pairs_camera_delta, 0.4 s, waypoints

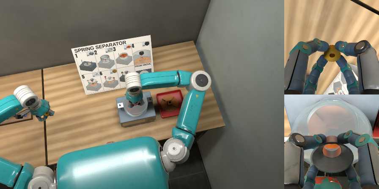R -36 34 1169, 1 40 92, 85 47 -22, 29, tips 0 -20 122, 21 0 122, 0 22 122, -22 0 122. L -463 93 1105, 1 40 92, -99 -15 7, 20, tips 0 17 122, 15 0 122, 0 -17 122, -18 0 122. Base. Camera 1246, -1 -40 -92

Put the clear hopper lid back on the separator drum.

R: rotation rx=+0.1 ry=+0.3 rz=+0.5 grip=+3 thumb thumb_x=+0 thumb_y=-2 thumb_z=+0 index index_x=+2 index_y=+0 index_z=+0 middle middle_x=+0 middle_y=+2 middle_z=+0 ring ring_x=-2 ring_y=+0 ring_z=+0 | L: position x=+0 y=-1 z=-1 grip=-14 thumb thumb_x=+0 thumb_y=-16 thumb_z=-9 index index_x=-20 index_y=-4 index_z=-12 middle middle_x=+2 middle_y=+24 middle_z=-15 ring ring_x=+20 ring_y=-4 ring_z=-11 | base forward=+1 left=+0 turn_left=+0.0
